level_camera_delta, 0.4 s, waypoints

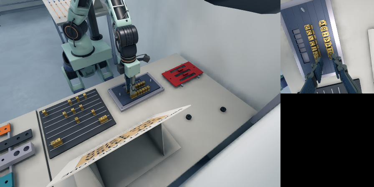R -46 544 500, 0 100 0, 55 0 -84, 28. Base. Camera 618, 1 76 65, 100 -1 0

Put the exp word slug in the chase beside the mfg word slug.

R432502421500500500500 B500500500
